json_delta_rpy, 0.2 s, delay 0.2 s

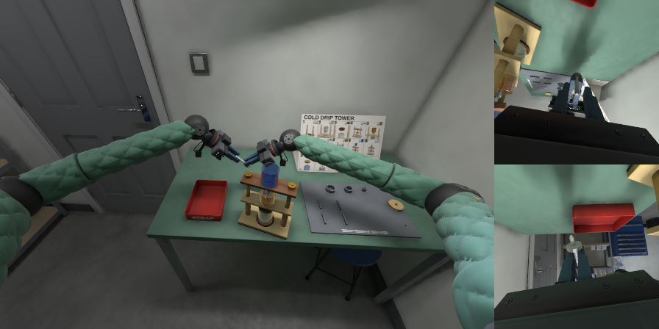R 782 -83 169, 12 83 -55, -99 4 -15, 7. L 777 -41 206, 9 -66 -75, 99 -3 15, 26. Base. Camera 150 -11 686, 76 -9 -64, -12 -99 0

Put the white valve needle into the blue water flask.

{"right": {"position": {"x": 0.1, "y": 0.1, "z": -0.3}, "grip": 0.04}, "left": {"grip": 0.21}}
